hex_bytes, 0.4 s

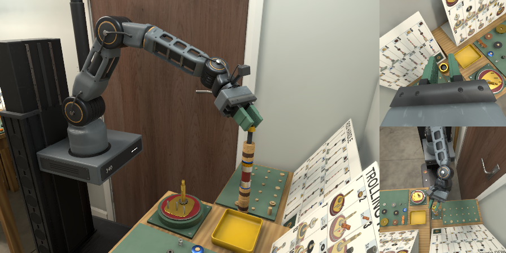R 163 244 656, 49 56 -67, -81 0 -58, 25. Base. Camera 567, 0 37 93, 100 -1 0

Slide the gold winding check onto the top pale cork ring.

7D17FF81E800800800FFC800800800
